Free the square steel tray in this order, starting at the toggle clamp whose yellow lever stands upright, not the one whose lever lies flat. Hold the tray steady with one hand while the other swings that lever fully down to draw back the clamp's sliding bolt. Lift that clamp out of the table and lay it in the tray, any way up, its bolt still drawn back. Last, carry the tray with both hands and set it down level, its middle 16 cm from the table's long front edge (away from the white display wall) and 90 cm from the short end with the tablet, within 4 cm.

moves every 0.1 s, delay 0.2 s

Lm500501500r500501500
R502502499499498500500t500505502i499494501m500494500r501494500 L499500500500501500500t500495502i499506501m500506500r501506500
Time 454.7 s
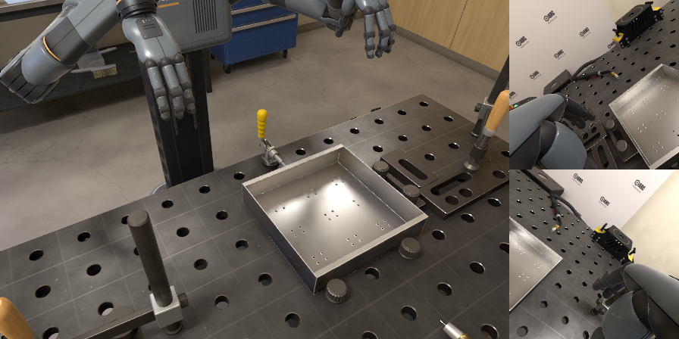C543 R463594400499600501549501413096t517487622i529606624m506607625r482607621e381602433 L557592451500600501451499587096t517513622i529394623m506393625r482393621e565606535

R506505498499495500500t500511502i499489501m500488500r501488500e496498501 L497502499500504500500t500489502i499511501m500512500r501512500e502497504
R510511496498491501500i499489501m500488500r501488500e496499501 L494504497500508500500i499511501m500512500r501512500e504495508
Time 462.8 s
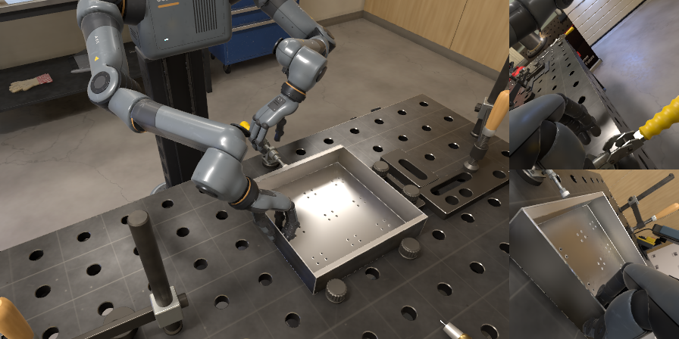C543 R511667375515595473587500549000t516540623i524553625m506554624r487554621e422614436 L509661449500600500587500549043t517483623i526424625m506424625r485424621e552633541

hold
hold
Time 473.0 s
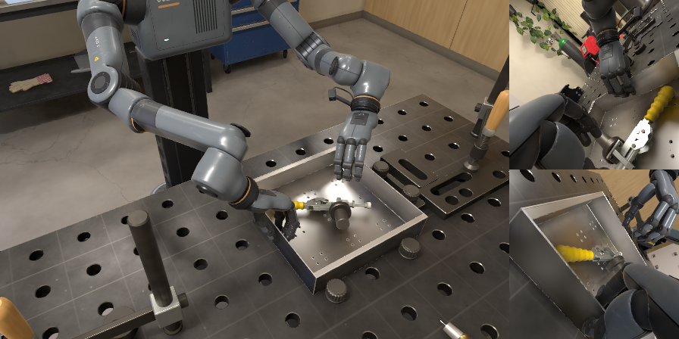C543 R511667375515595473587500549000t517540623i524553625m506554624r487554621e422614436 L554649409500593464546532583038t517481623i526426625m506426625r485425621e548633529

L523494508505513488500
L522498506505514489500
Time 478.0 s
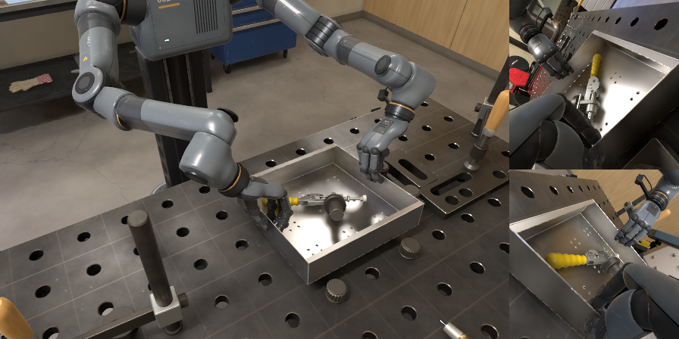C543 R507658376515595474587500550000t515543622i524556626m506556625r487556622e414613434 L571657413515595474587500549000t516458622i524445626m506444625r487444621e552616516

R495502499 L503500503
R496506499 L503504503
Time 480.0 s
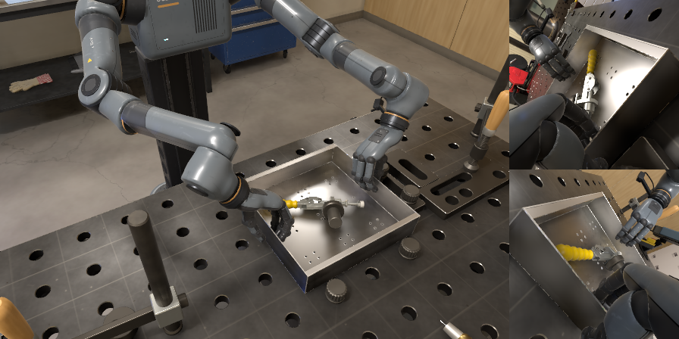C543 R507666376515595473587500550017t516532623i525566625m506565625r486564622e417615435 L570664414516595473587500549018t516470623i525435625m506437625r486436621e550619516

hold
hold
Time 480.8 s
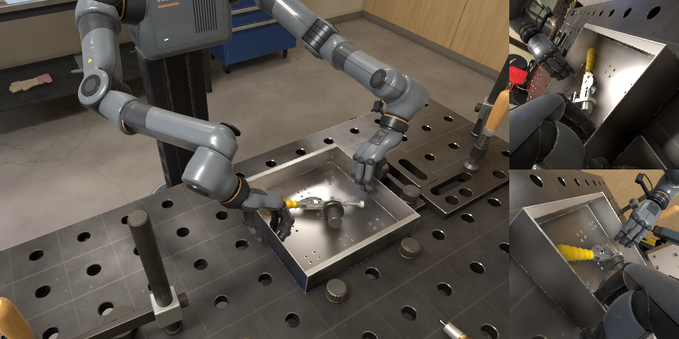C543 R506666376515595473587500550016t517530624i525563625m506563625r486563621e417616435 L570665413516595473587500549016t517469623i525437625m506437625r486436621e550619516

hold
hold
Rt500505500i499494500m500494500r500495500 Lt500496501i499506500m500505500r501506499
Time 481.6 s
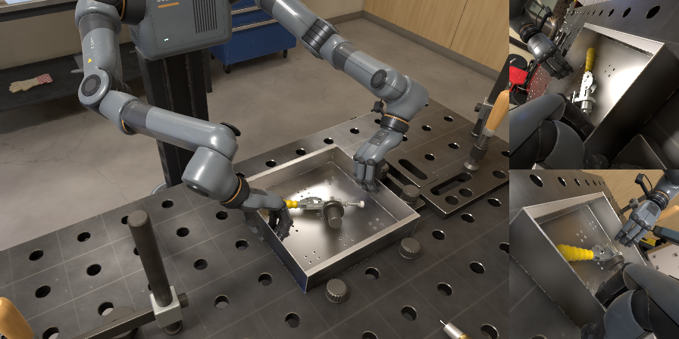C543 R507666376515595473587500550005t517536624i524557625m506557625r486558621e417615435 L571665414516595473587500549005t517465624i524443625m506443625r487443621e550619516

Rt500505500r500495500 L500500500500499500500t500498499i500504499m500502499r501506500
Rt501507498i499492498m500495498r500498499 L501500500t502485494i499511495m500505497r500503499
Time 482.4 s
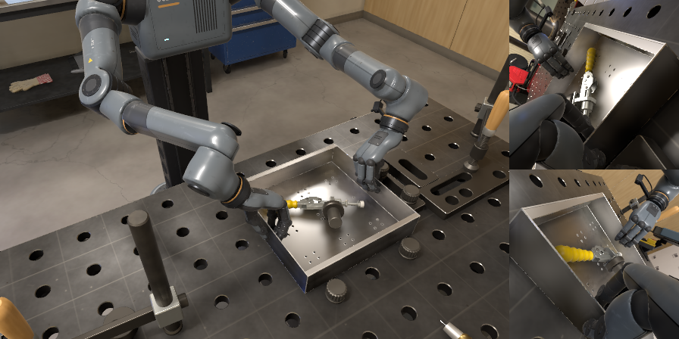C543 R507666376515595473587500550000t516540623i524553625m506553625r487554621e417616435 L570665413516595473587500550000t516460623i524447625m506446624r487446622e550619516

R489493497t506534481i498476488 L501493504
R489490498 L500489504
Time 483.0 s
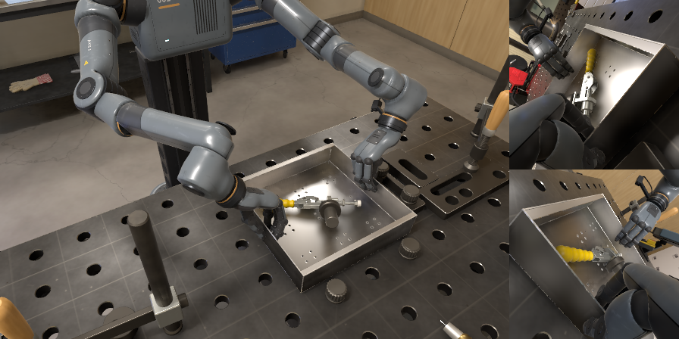C543 R505665376515595474586500550000t516541623i524554626m506554625r487554622e414616435 L569664413515595473587500549000t516458623i524446625m506445625r487445622e551620517

R490477499 L501477506
R491482498 L502481505
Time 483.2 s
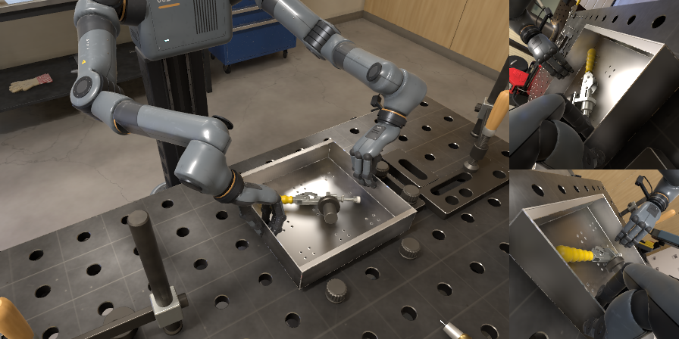C543 R503661376515595474586500551000t516541623i524554626m506554625r487554622e412615434 L568660414515595474587500549000t517458623i524445625m506445625r487445622e552619518

R493487498 L503487505
R494490498 L504490504
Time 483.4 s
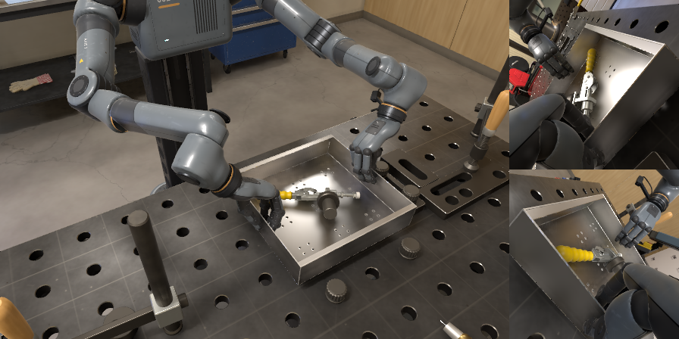C543 R503659377515595474586500551000t516541623i524554626m506555625r487554622e411615434 L567657414515595473587500549000t517458622i524445625m506445625r487445622e552619518

hold
hold
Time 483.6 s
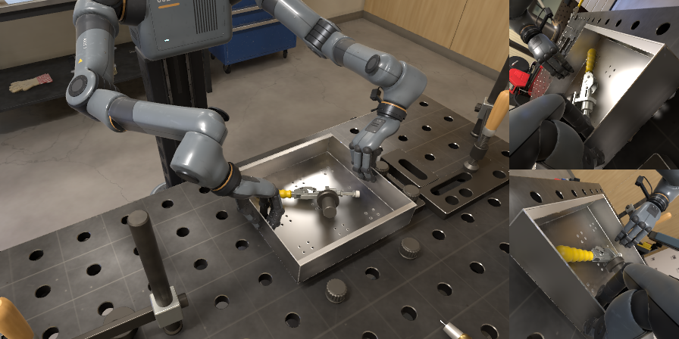C543 R503658377515596475586500551000t517541623i524554626m506555626r487554622e411615434 L567657414515595474587500549000t517458622i524445625m506445625r487445622e552619519

R487491498 L497490505
R480490498 L490490505
R471489498 L481489505e503504509
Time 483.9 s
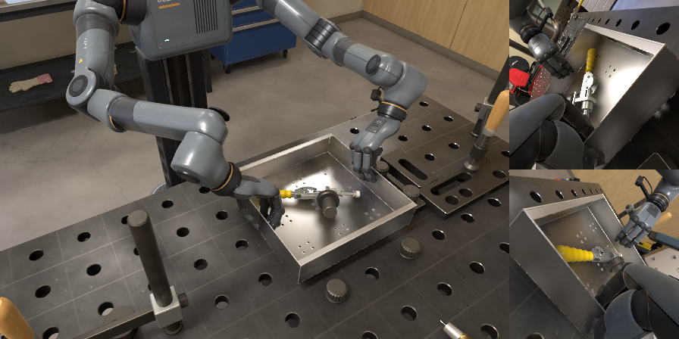C543 R503658377515596475586500551000t517541623i524554626m506555626r487554622e411615434 L567657414515595474587500549000t517458622i524445625m506445625r487445622e552619519

R463488498 L474488505499499499500
R456488499498501500500 L466488505
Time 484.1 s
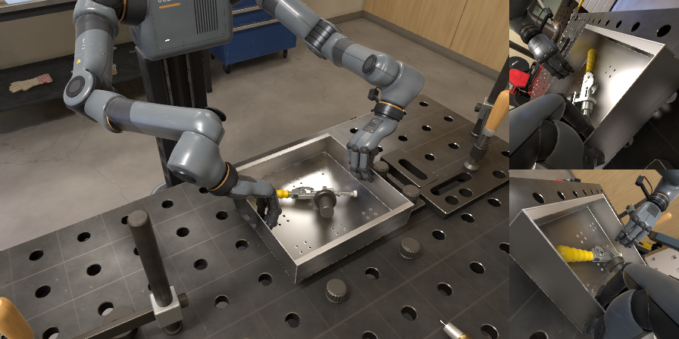C543 R500658377515596475586500551000t517541623i524554626m506555626r487554622e408615434 L564657414515595474587500549000t517458622i524445625m506445625r487445622e552620520

R451487499e457498503 L461488505
R449486499 L459487505
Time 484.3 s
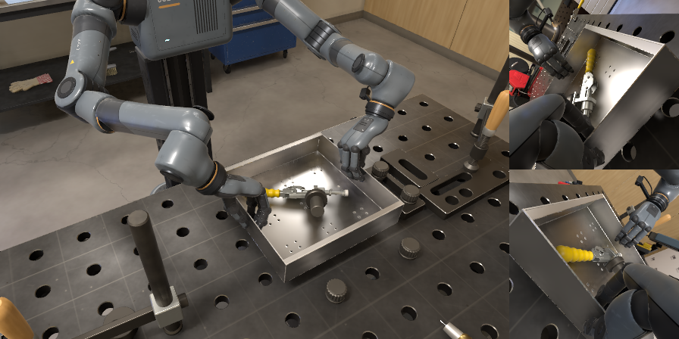C543 R492657377515595474586500551000t517541623i524554626m506555626r487555622e398617434 L556656415515595473587500549000t517458622i524445625m506445625r487445622e552623522

R448487498 L458487505
R448489496 L459489503
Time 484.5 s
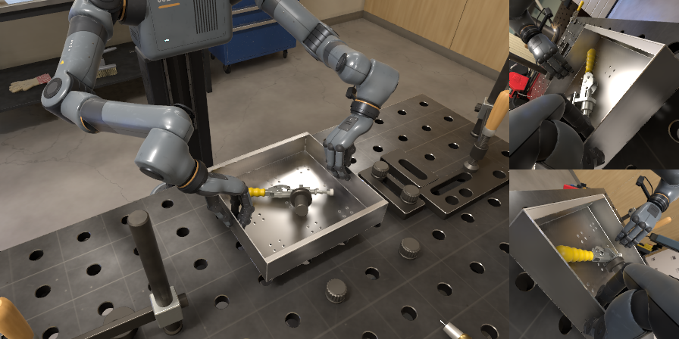C543 R483656377515595474586500551000t517541623i524554626m506555626r487555622e389617435 L547655415515595473587500549000t517458622i524445625m506445625r487445622e551625523

R449490494 L460492500
R450492491 L460494497
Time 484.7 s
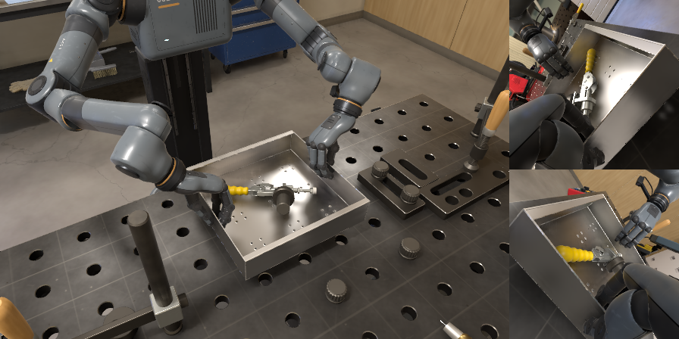C543 R475656377516595474586500551000t517541623i524554626m506555626r487555622e385617436 L539655415515595473587500549000t517458622i524445625m506445625r487445622e550627523

R449494489 L460495495
R449495489 L459495494
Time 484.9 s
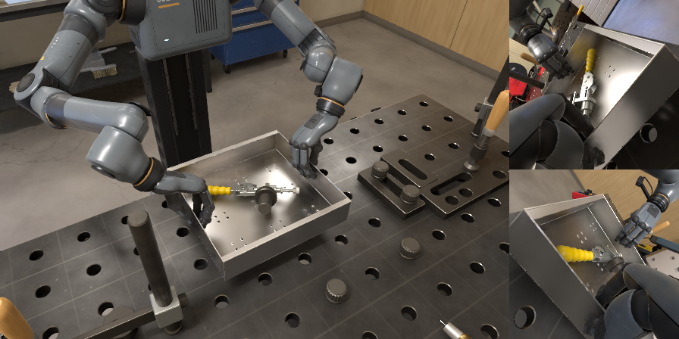C543 R466655377516595474586500551000t517542623i524555626m506555626r487555622e378616438 L530654414515595473587500549000t517458622i524445626m506444625r487444622e548628523

R451495489 L461496494
R458499491 L468499496
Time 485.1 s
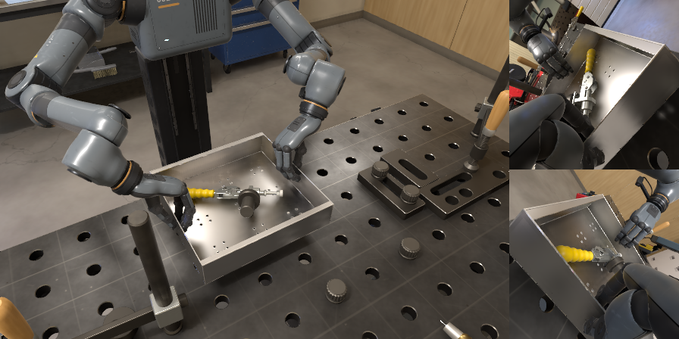C543 R454656374516595474586499551000t517542623i524555626m506555626r487555622e371615441 L518655412515595474587500549000t517458622i524445626m506444625r487444622e544630519

R468504493 L478504498
R481508495 L491509500
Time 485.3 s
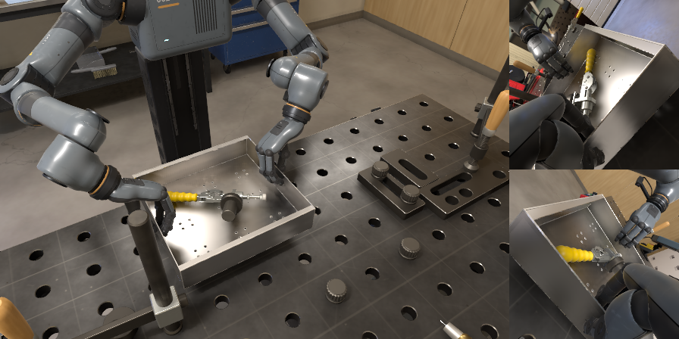C543 R447657373516595474586499551000t517542623i524555626m506555626r487555622e369615442 L511656411515595474587500549000t517458622i524445626m506444625r487444622e542631517

R491509497498502501500 L501511502498499500500
R495507498e497499501 L506509503
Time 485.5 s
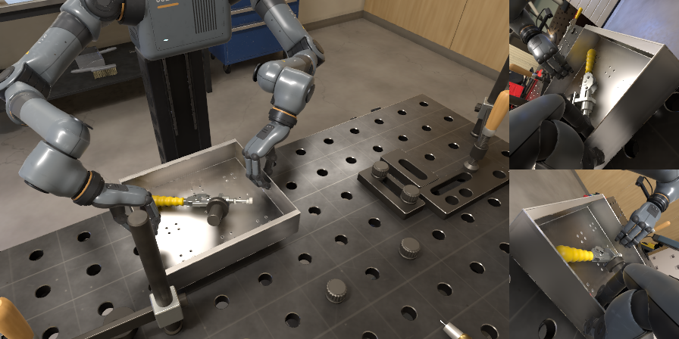C543 R439660371516595474586499551000t517542623i524554626m506555626r487555622e367616444 L503659409515595474587500549000t517458622i524445626m506444625r487444622e539632516

R495504499 L505506504
R494501499498501500500 L504503504
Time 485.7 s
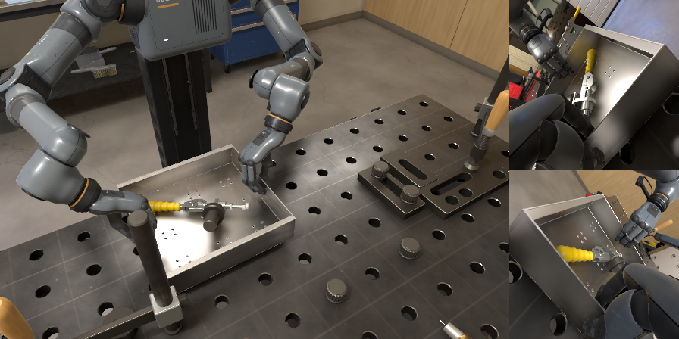C543 R439664371516595474586500551000t517542623i524554626m506555626r487555622e367616444 L503663409515595473587501549000t517458622i524445626m506444625r487444622e538634517

R494501499 L504502503
R494502498 L505503503
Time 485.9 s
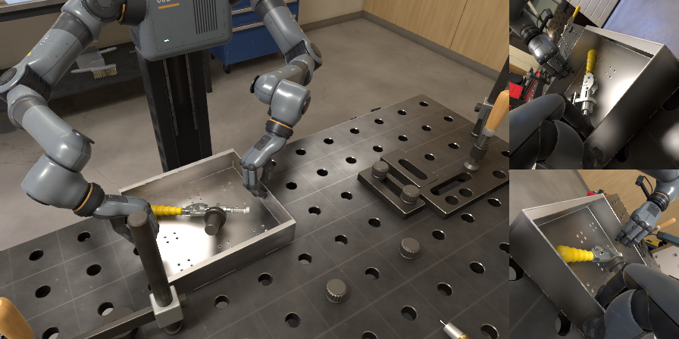C543 R439666371516595474586500551000t516542623i524554626m506555626r487555622e367617444 L503665409514595472587501549000t516458622i524445626m506444625r487444622e538634517

hold
hold
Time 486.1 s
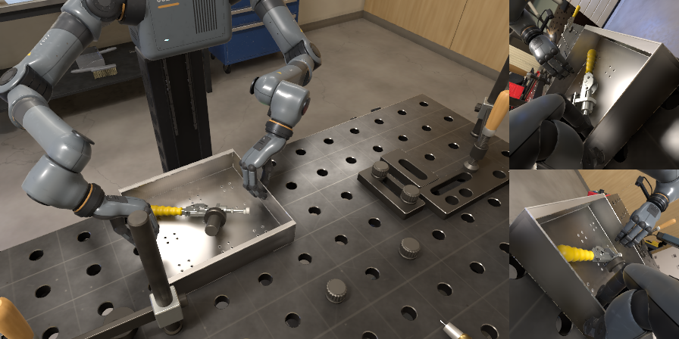C543 R439666371516595473586500551000t516542623i524554626m506555626r487555622e367617444 L503665409514595472587501549000t516458622i524445625m506444625r487444622e538634517

R494501498t503518493i499487495m500493497r500496498 Lt503483493i499513495m500507497r500504498
R494500498t500501500i500499500m500499500r500499500 L505501503t500499500i500501500m500501500r500501500
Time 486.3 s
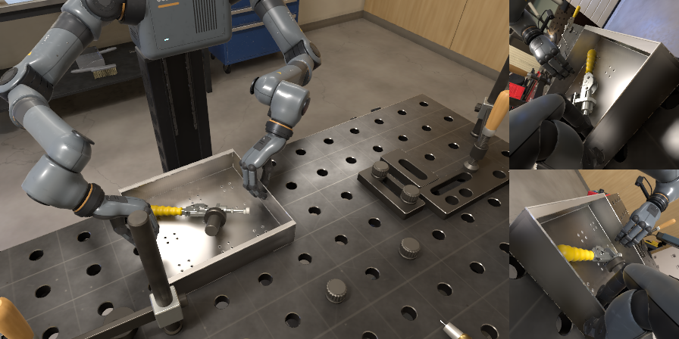C543 R439666371516595473586500551000t516542623i524554626m506555626r487555622e367617444 L503665409514595471587502549000t516458622i524445626m506444625r487444622e538634517

Rt500499500i500501500m500501500r500501500 Lt500501500i500499500m500499500r500499500
Rt500498500i500501500m500501500r500501500 L504502502t500502500i500499500m500499500r500499500
Rt500497500i500500499m500501499r500501499 L503502502501499499500t500502500i500499499m500499499r500499499
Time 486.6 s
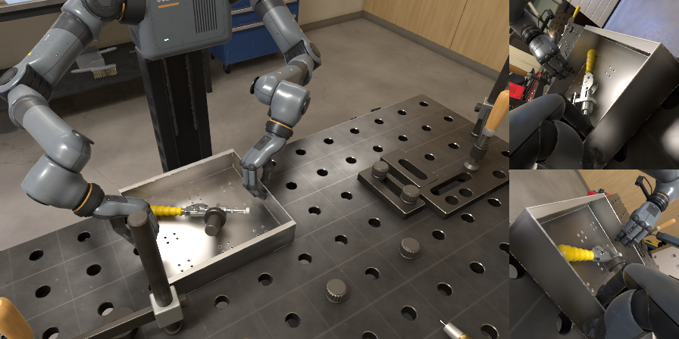C543 R439666371516595473586500551000t516541623i524557626m506557626r487556623e367617444 L504665409514595471587502549000t516458623i524443626m506443626r487443623e538635517

R497500499t500497500i500500499m500501499r500501499 L503501501t500503500i500499499m500499499r500499499
R497495499t500491500i501507498m500506498r499509500 L502496501t500509500i501491499m500493498r499495499
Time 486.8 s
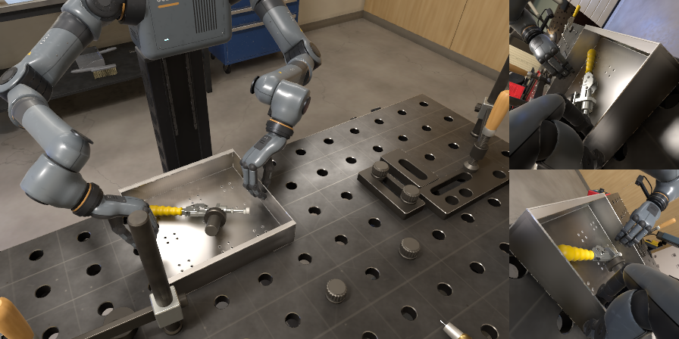C543 R439666371516595472586500550003t516540623i525559627m506559627r486559623e367617444 L504665410515595472587501549002t516460622i525441626m506440626r486441623e538635518

R497487500t501486500i501512497m500510497r499515499 L502488501t501515501i501486499m500489499r499488499
R498476500t501481500i502517496m500516497r498520498 L501476501t501519501i502482497m500485498r498482498
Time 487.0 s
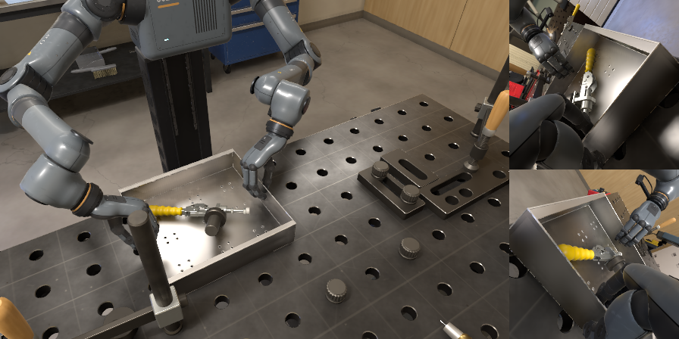C543 R438666371516595473586500550006t516538623i525560626m506560626r486560623e367617444 L504665410515595472587501550005t516461623i525439626m506439626r486439622e538635518

R500469501t500486501i501514499r499510498 L499468501i501490499m500489500r499489499
R499464504t500492501i501506501m500507501r500503499 L498464504i500497500m500495500
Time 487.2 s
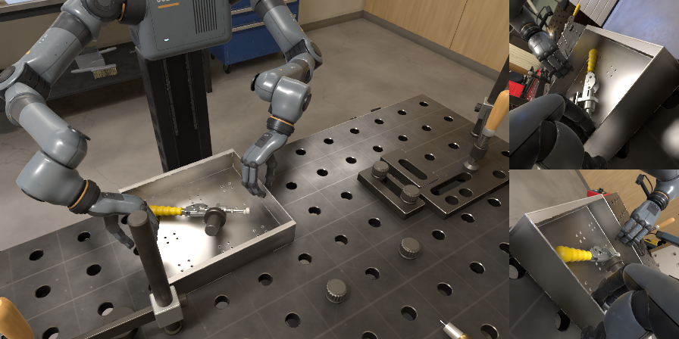C543 R438663371515595472587501550020t517530623i525567624m506566624r485570622e366616444 L505662410516595472587500550022t516470623i526431625m506432625r486433622e539634517

R497462506i500500502m500501501 L497463506
R496464508i500497501r500498500 L495464508
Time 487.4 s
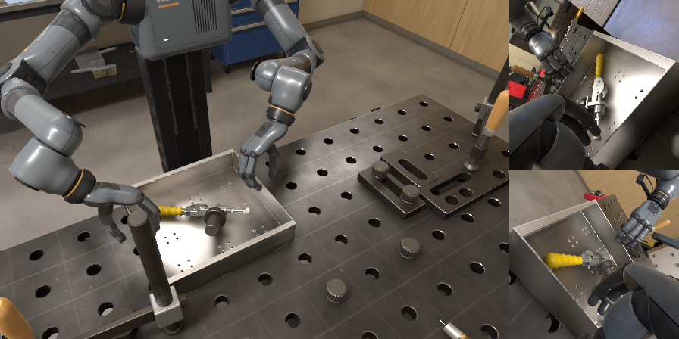C543 R437653371515595472587501550041t516519624i526578624m506577624r485577621e364612444 L504653410516595472587500550039t517480624i526423624m506424624r485424621e541631516

R496468509m500499500 L495468509t500501500
R496475507m500499500 L496475507
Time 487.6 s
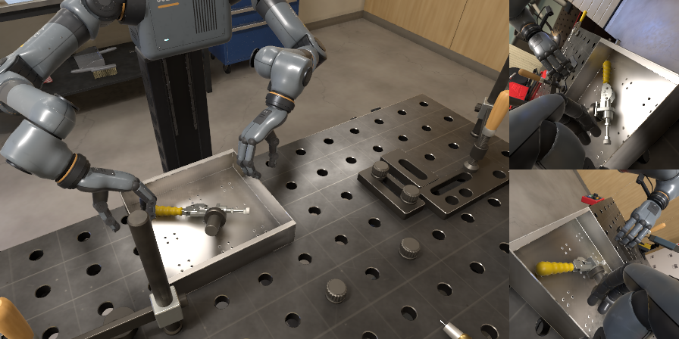C543 R437645373515595472587501550041t517519624i526576625m506576624r485576621e362610444 L503645412516595472587500550039t517481624i526425625m506425624r485425621e542629515

R497483505 L497483504
R499492502 L499492502
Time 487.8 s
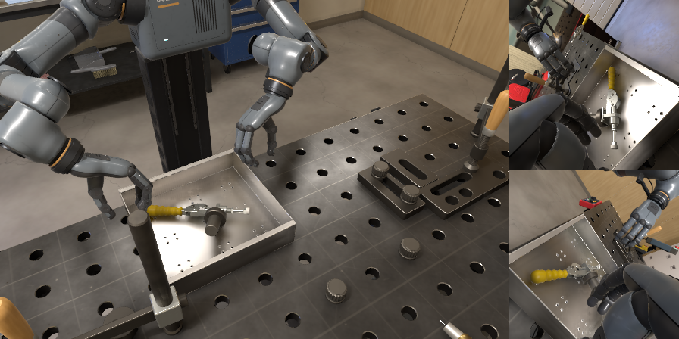C543 R436641374515595472587501550040t517519624i526575625m506576624r485576621e361608444 L502640414516595472587500550040t517481624i526425625m506425624r485425621e542628514

hold
L500500500
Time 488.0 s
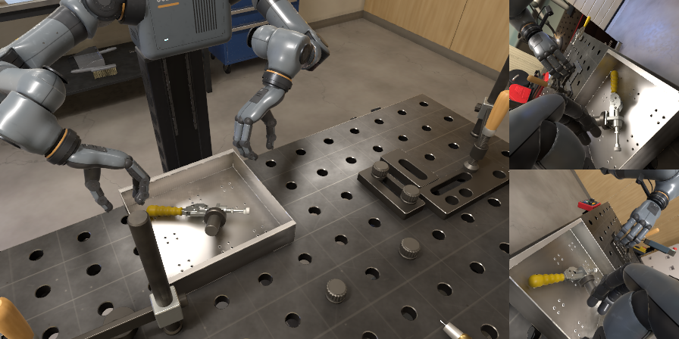C543 R435638375515595472587501550040t517519624i526575625m506575624r485575621e360607444 L502637414516595472587500550040t517481623i526425625m506425624r485425621e543627514

hold
hold
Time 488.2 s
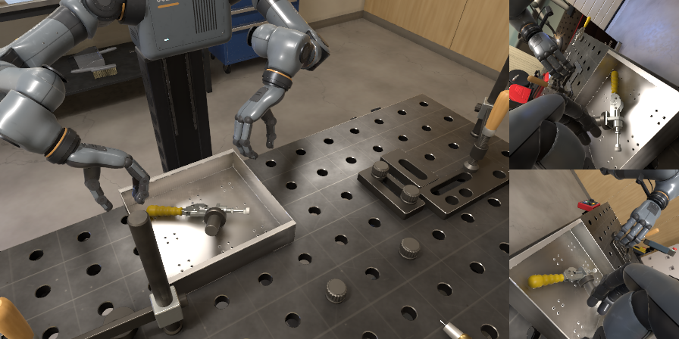C543 R435638375515595472587501550040t517519624i526575625m506575624r485575621e360607444 L502637414516595472587500550040t517481623i526425625m506425624r485425621e543627514

hold
hold
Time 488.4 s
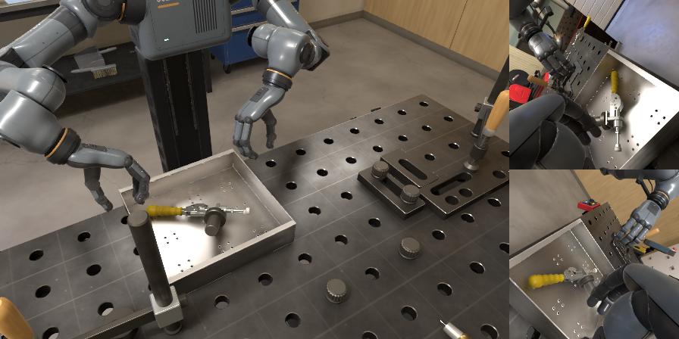C543 R435638375515595472587501550040t517519624i526575625m506575624r485575621e360607444 L502637414516595472587500550040t517481623i526425625m506425624r485425621e543627514

hold
hold
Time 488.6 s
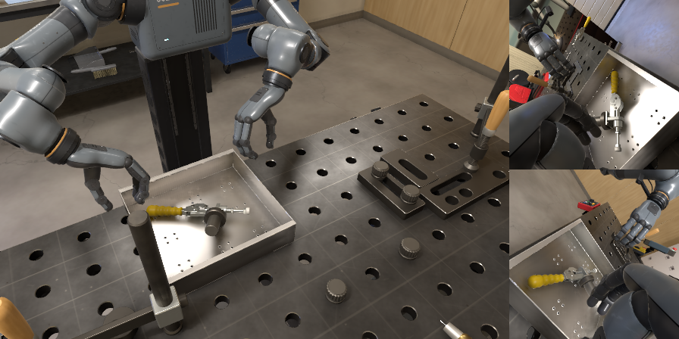C543 R435638375515595472587501550040t517519624i526575625m506575624r485575621e360607444 L502637414516595472587500550040t517481623i526425625m506425624r485425621e543627514

hold
hold
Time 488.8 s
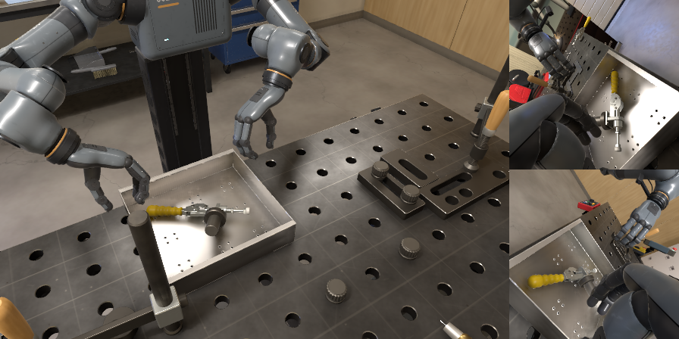C543 R435638375515595472587501550040t517519624i526575625m506575624r485575621e360607444 L502637414516595472587500550040t517481623i526425625m506425624r485425621e543627514

done
